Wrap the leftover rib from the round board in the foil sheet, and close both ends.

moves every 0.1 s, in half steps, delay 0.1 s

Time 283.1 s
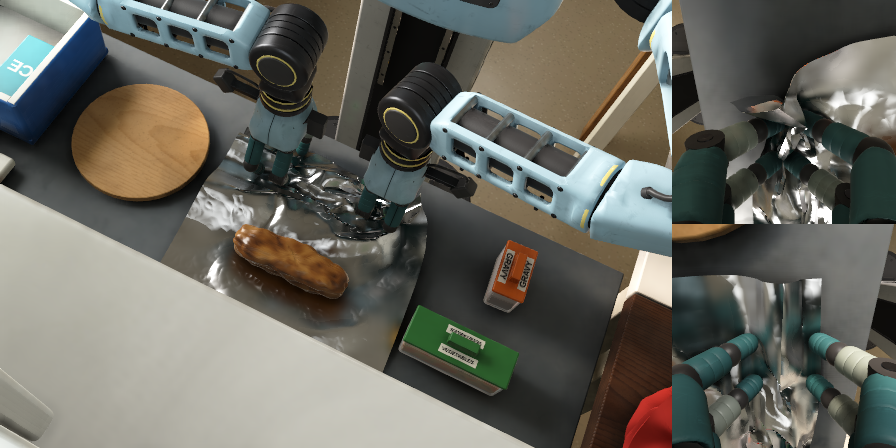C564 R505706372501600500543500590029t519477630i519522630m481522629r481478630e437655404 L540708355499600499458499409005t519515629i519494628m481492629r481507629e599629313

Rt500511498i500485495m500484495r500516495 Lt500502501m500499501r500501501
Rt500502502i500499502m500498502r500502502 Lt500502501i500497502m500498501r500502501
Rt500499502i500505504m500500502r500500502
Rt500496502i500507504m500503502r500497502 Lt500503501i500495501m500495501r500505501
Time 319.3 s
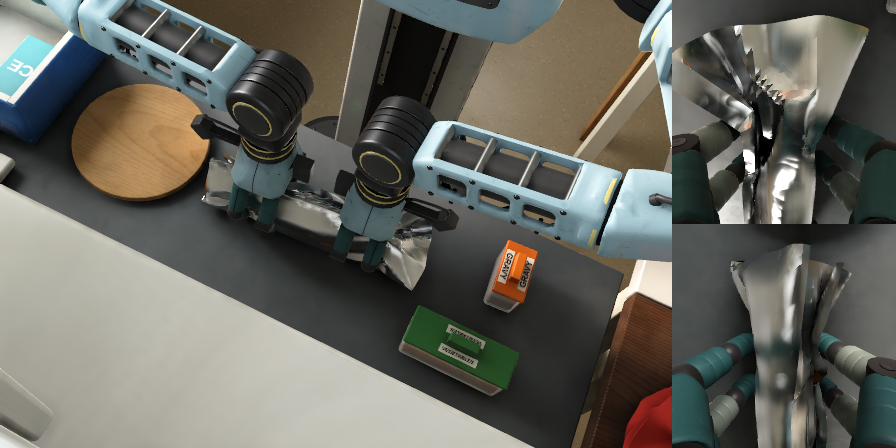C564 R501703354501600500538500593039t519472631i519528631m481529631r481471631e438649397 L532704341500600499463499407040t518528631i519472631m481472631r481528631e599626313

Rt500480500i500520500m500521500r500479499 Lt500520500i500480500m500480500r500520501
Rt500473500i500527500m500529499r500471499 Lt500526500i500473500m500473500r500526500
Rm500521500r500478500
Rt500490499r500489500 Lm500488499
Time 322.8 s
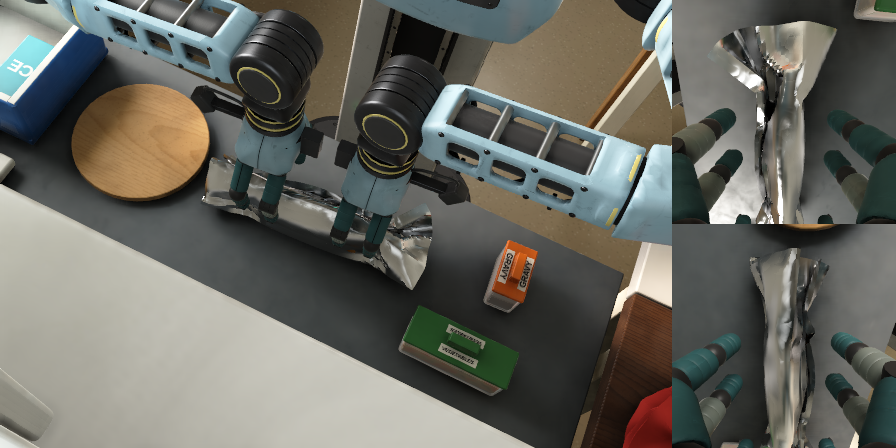C564 R502688353501600500536499593065t519461631i519543631m481542631r481458631e438644393 L531690342500600499464499407066t518539631i519457631m481458631r481541631e599620313

Rt500505500i500495500m500495500r500505500 Lt500495500i500505500m500505500r500495500
Rt500505500i500495500m500495500r500505500 Lt500495500i500505500m500505500r500495500
R500500502t500505500i500495500m500495500r500505500 L500502502t500495500i500505500m500505500r500495500
R500508502t500505500i500495500m500495500r500505500 L502510502t500495500i500505500m500505500r500495500
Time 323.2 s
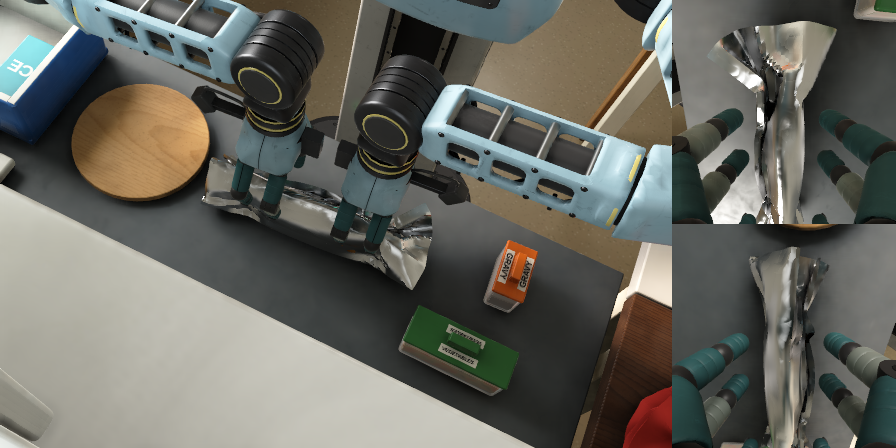C564 R502688353501600500536499593052t519468631i519536631m481536631r481464631e439644393 L531690342500600499464499407053t518532631i519463631m481465631r481534631e599620313

R500518502t500505500i500495500m500495500r500505500 L502518502t500495500i500505500m500505500r500495500
R500526502t500505500i500495500m500495500r500505500 L502524502t500495500i500505500m500505500r500495500
R500528502t500505500i500495500m500495500r500505500 L502526504t500495500i500505500m500505500r500495500
R500522502t500505500i500495500m500495500r500505500 L502522504t500495500i500505500m500505500r500495500
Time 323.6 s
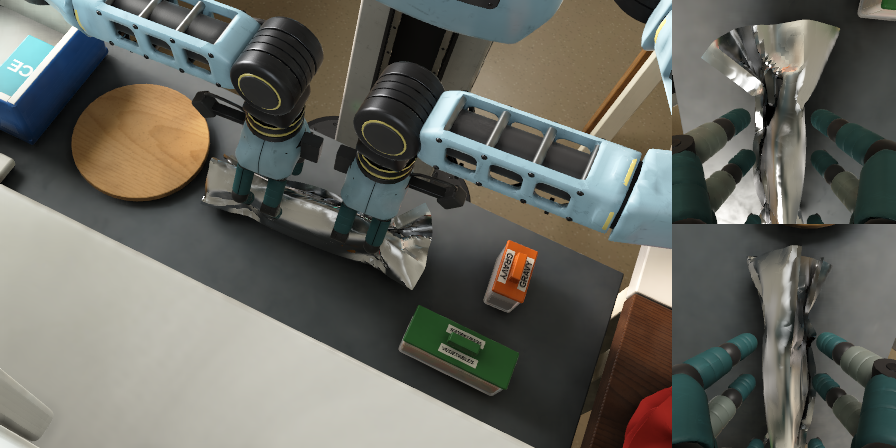C564 R502691353501600500536499593042t519473631i519532631m481531631r481469631e439645393 L531692342500600499464499407043t518527631i519468631m481469631r481530631e599621313

R500516504t500505500i500495500m500495500r500505500 L502516502t500495500i500505500m500505500r500495500
R496510504t500505500i500495500m500495500r500505500 L508510499t500495500i500505500m500505500r500495500
R491506507t500505500i500494500m500495500r500505500 L514506496t500495500i500505500m500505500r500495500
R481502510t500505500i500494500m500495500r500505500 L523502493t500495500i500506500m500505500r500495500
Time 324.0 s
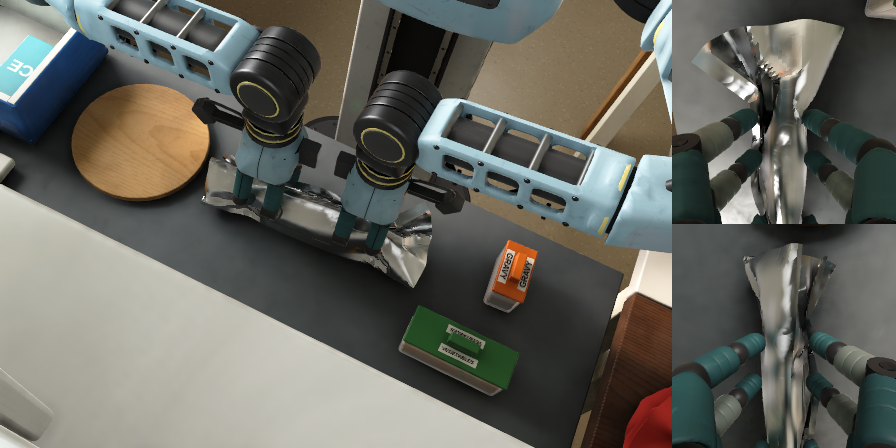C564 R501694354501600500536499593029t519480631i519525631m481524631r481475631e438646395 L532695342500600499464499407030t518520631i519474631m481476631r481523631e600623313

R473500511t500505500i500494500m500495500r500505500 L531500490t500495500i500506500m500505500r500495500
R469498514t500505500i500494500m500495500r500505500 L533500490t500494500i500506500m500505500r500495500
R471498513t500505500i500494500m500495500r500505500 L533498490t500494500i500506500m500505500r500495500
R473498513t500505500i500494500m500495500r500505500 L531498490t500494500i500506500m500505500r500495500
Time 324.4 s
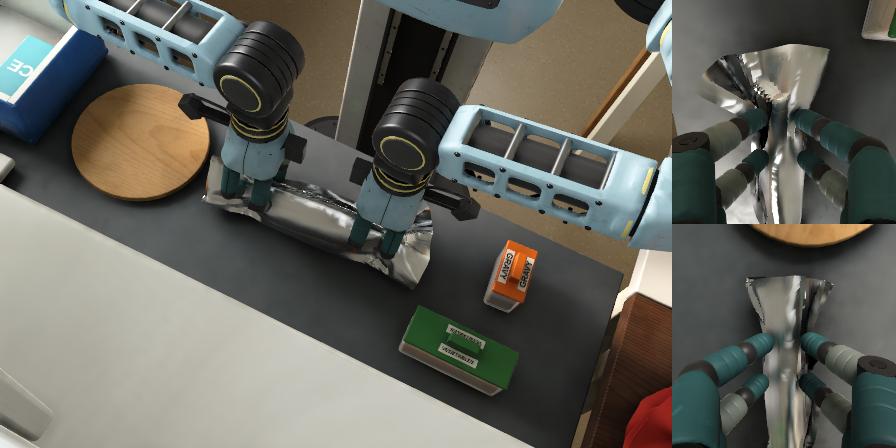C564 R497694356501600500536500593015t519486631i519518631m481519631r481481631e435645399 L537695340499600499464499407016t518513631i519481631m481481631r481518631e606623313

R473498511t500505500i500494500m500495500r500505500 L529498491t500494500i500506500m500505500r500495500
R473498511t500505500i500494500m500495500r500505500 L527498491t500494500i500506500m500505500r500495500
R475498513t500505500i500494500m500495500r500505500 L527498491t500494500i500506500m500505500r500495500
R477496511t500505500i500494500m500495500r500505500 L525496491t500494500i500506500m500505500r500495500
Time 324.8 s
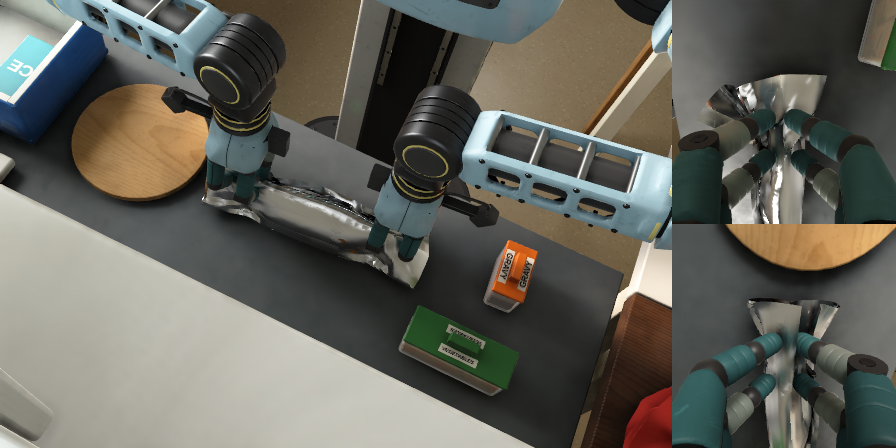C564 R493694357501600500536500593004t519492631i519512631m481514631r481486631e433644402 L541695338499600499464499407004t518507631i519487631m481486631r481513631e610623314

R477496511t500505500i500494500m500495500r500505500 L525496491t500494500i500506500m500505500r500495500
R477496509t500505500i500494500m500495500r500505500 L523496491i500506500m500505500r500495500
R481496508t500506499i500493499m500494500r500506500 L521496494i500507499m500506500r500495500
R487498508t500503499i500491499m500494500r500506500 Li500508499m500506500r500495500
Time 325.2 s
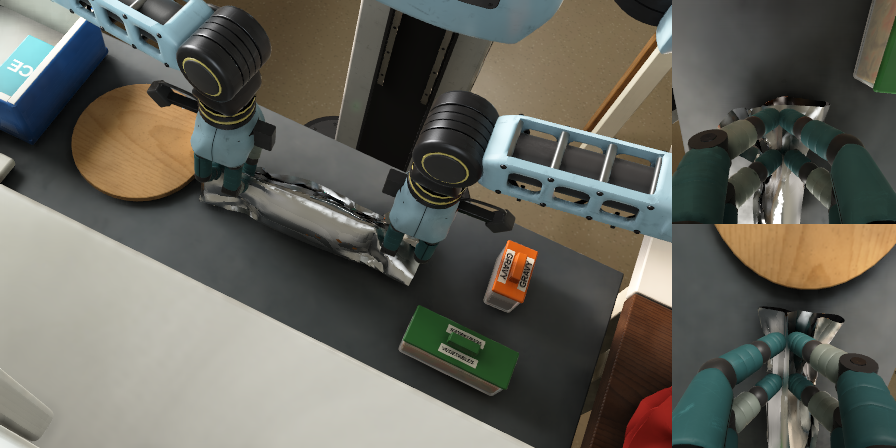C564 R489693358501600500536500593000t519494633i519510633m481509631r481491631e431643406 L545695337499600499464499407000t518503632i519490633m481492631r481507631e615622315

Ri500496498m500494500r500506500 L508498499i500509499m500506500r500495500
Rm500493499r500507499 Li500509498m500507499r500494499
Rt500507497i500490496m500493497r500507497 Lt500493496i500510495m500507496r500493496
Rt500509496i500486495m500490495r500510495 Lt500492496i500512494m500510495r500490495
hold
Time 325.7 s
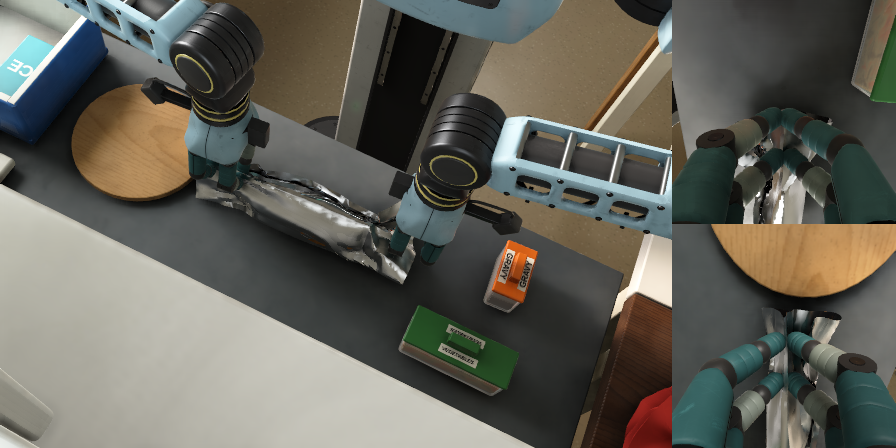C564 R488693359501600500536500593000t519494633i519509633m481507633r481492633e430643407 L546695336500600499464499407000t518504633i519492633m481494632r481506632e617622316

R500498502
Lr500491496
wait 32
R504500500 L504498500
R510500499 L508498499
R514500496 L512498497
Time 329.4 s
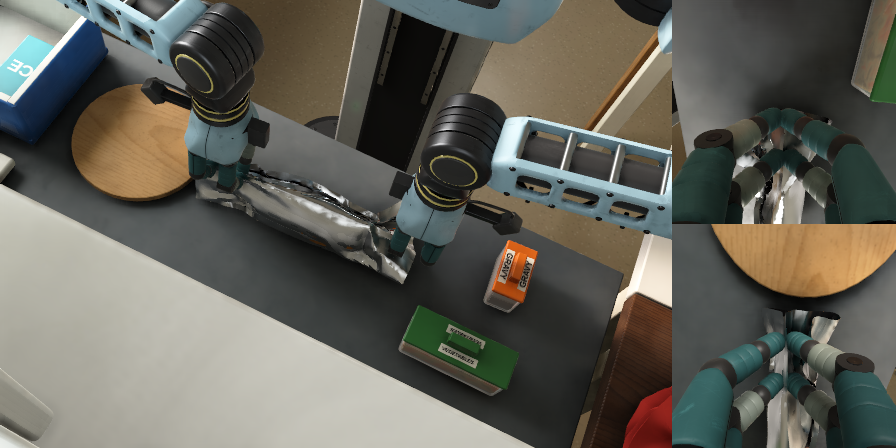C564 R488693359501600500536499593000t519494633i519508633m481507633r481492633e430643407 L546694336500600499464499407000t518503632i519492633m481494632r481506632e618622316

R516500496 L516500496
R516498496 L516500496
R514498496 L516500496
R512498499 L510498499
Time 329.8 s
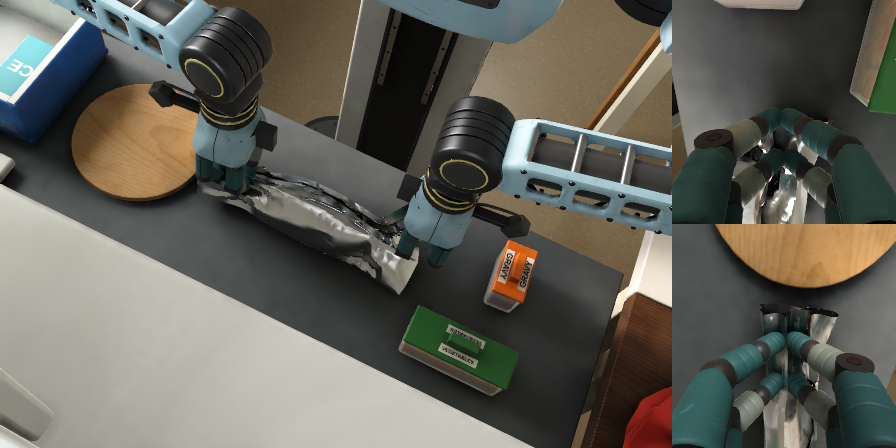C564 R490693358501600500536499593000t519494633i519508633m481507633r481492633e431644405 L548694335500600499464499407000t518503632i519492633m481494632r481506632e620622317

hold
Lt500500499i500504498m500502499r500498499
Lt500501499
hold
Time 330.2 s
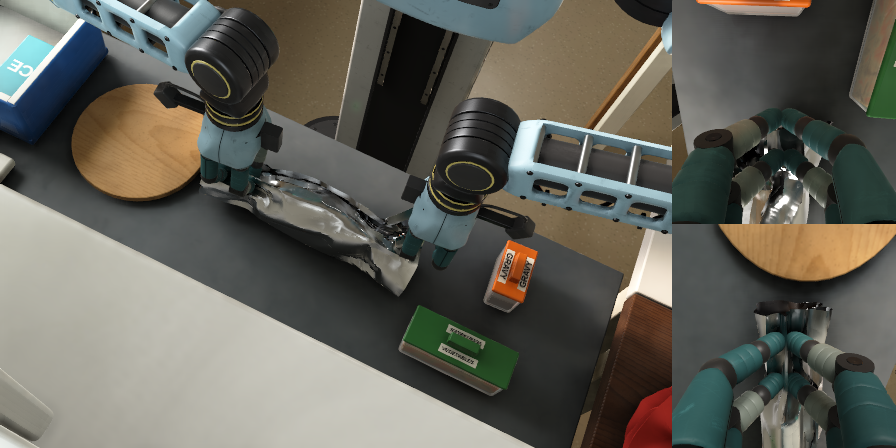C564 R491693358501600500536499593000t519494633i519508633m481507633r481492633e432644404 L549694335500600499464499407000t518505632i519492633m481494632r481506632e621622317

hold
Lt500497498i500505498m500504498r500496498
Rt500506497i500491495m500494496r500506496 Lt500500499i500502499m500502499r500499499
Rt500498498i500499497m500501498r500499498 Lt500505499i500497499m500496499r500504499
Rt500492499i500506498m500507499r500493499 Lt500508499i500493498m500492499r500508499
Rt500491499i500507499m500508500r500492500 Lt500508500i500493499m500492499
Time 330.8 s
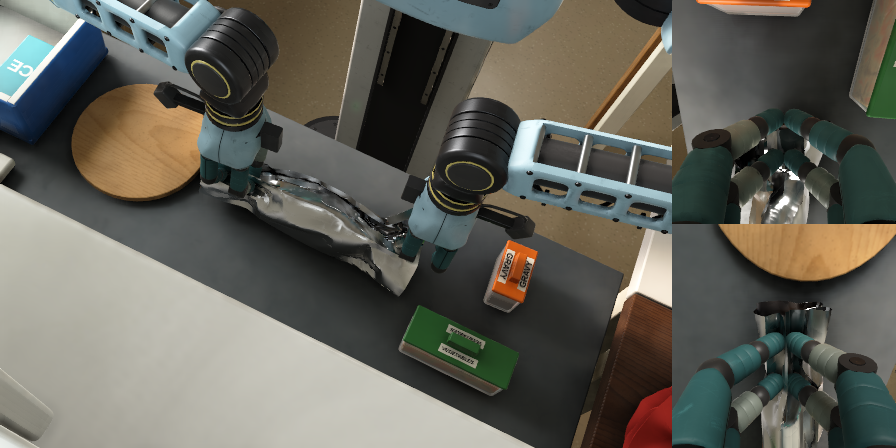C564 R491693358501600500536499593000t519493632i519509632m481508631r481492631e432644404 L549694335500600499464499407001t518509631i519492632m481492632r481508631e621622317

Rm500507500r500494500 Lt500505500
Ri500503500m500503500 Li500497500
hold
Lr500501500
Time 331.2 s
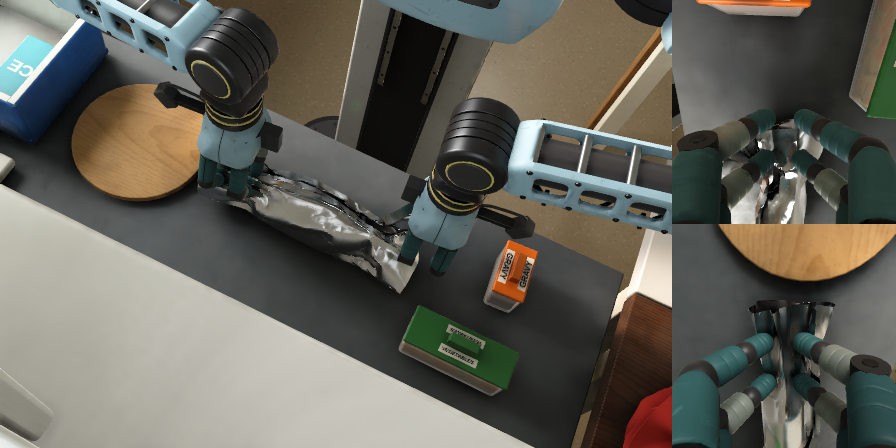C564 R491693358501600500536499593014t519485631i519515631m481515631r481485631e432644404 L549694335500600499464499407014t518515631i519485631m481485631r481514631e621622317

R498490502 L500490502
R496480502 L498482502e498488500
R493474505e494486503 L496476502
R491474505 L494476505
R486478500 L490478499
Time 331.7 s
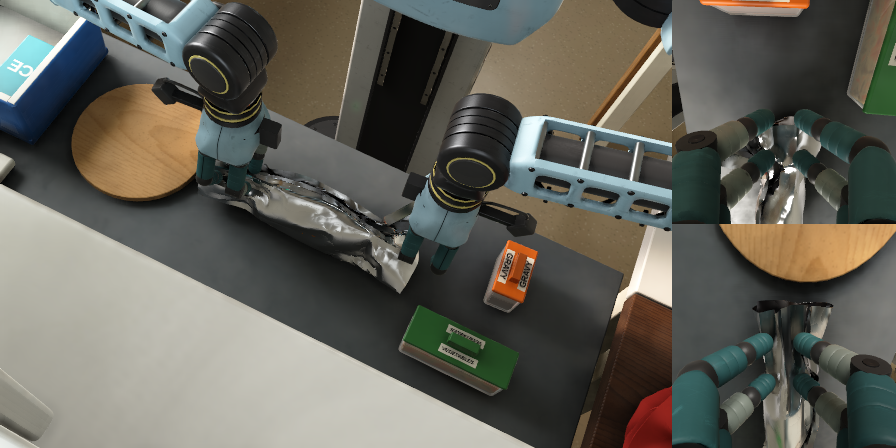C564 R491691358501600500536500593014t519484631i519515631m481515631r481485631e431643404 L549692335500600499464499407014t518515631i519485631m481485631r481515631e621621317

R483484494 L487482491
R480490486 L484490486
R480496484 L484498484
R482506484 L484508486
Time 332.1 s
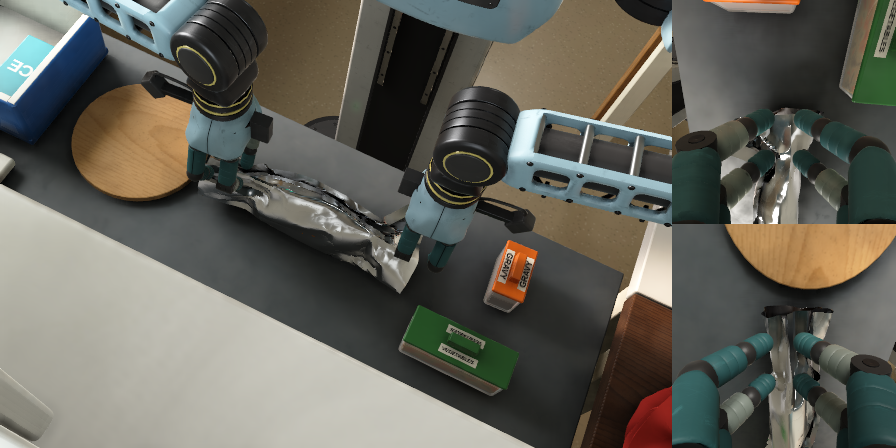C564 R488688357501600500536500593014t519484631i519515631m481515631r481485631e431641405 L547689334500600499464499407014t518515631i519485631m481485631r481515631e619619317

R486514485 L486514485
R491514491 L491514491
hold
hold
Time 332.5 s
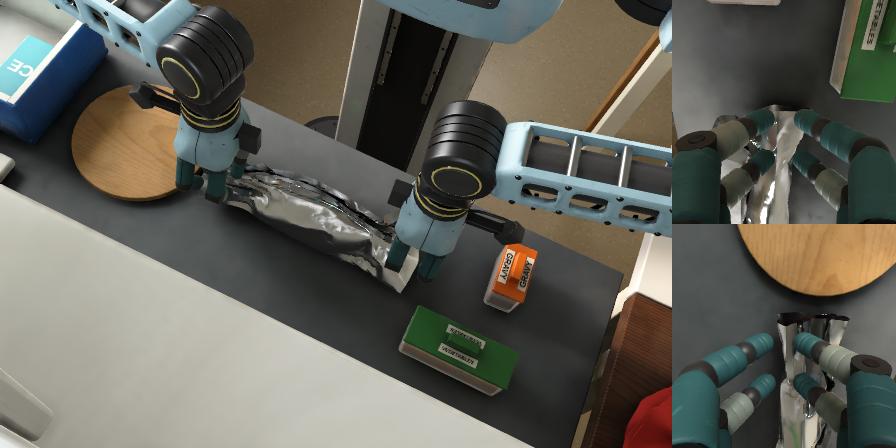C564 R486690354501600501536499593014t519484631i519515631m481515631r481485631e430641405 L545691331500600499464499407014t518515631i519485631m481485631r481515631e617620316

hold
hold
R499496494 L496496496
R497494488 L493494493
R494494485 L491494489
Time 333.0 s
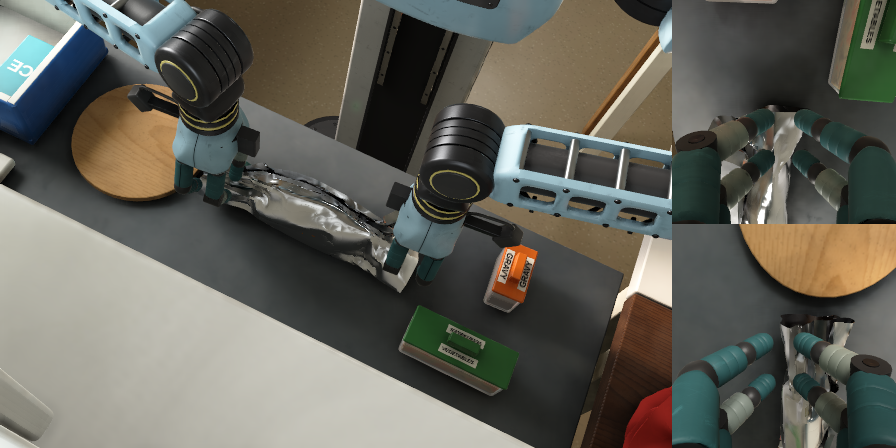C564 R485690353501600500536499593014t519484631i519515631m481515631r481485631e431641405 L544691331500600499464499407014t518515631i519485631m481485631r481515631e617620316

R490496483 L491496489
R490502481 L491502491
R492508481 L491508493
R496514486 L494514497
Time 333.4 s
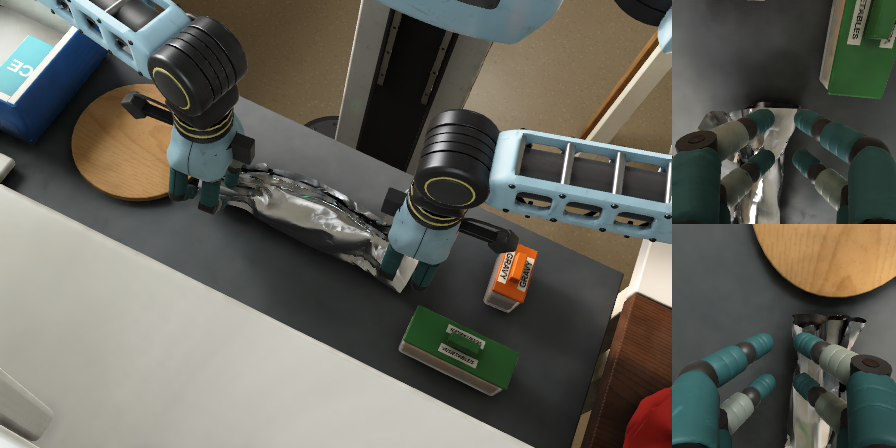C564 R484690350501600500536499593014t519484631i519515631m481515631r481485631e431641404 L543691329500600499464499407014t518515631i519485631m481485631r481515631e615620315

R500518496 L496516502
R505518507 L499518510
R508518515 L502518516
R510518521 L504518520
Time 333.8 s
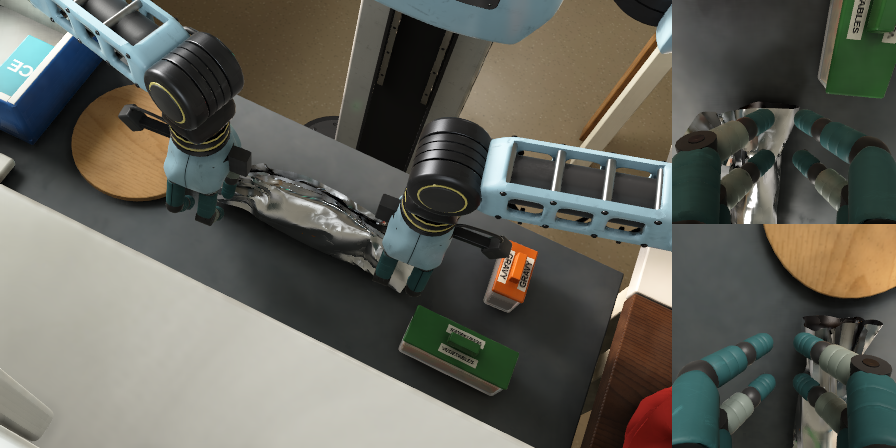C564 R484692349501600500536499593014t519484631i519515631m481515631r481485631e431642404 L542693329500600499464499407014t518515631i519485631m481485631r481515631e614621315

R513520523 L504518520
R512520521 L504518518
R512520519 L502518518
R510520517 L502518518
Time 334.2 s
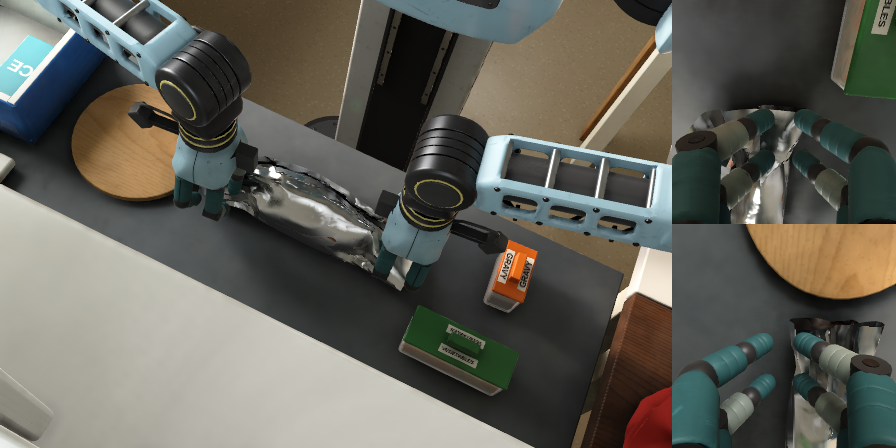C564 R485696353501600500536500593014t519484631i519515631m481515631r481485631e431644405 L542697332500600499464499407014t518515631i519485631m481485631r481515631e614623315

R508518517 L502518516
R508516517 L502518516
R508514515 L502516516
hold
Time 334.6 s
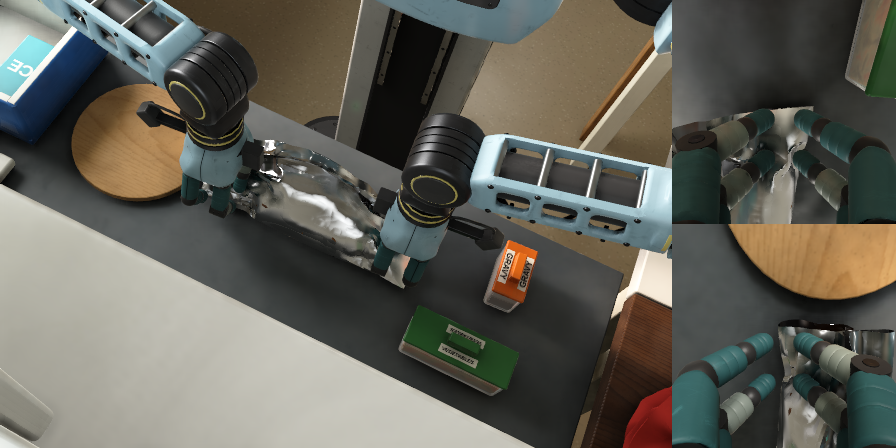C564 R487698355501600500536500593014t519484631i519515631m481515631r481485631e431645406 L542700334500600499464499407014t518515631i519485631m481485631r481515631e613624315

hold
R502502504 L502502504
Rm500501500 Lm500500501
L502500502
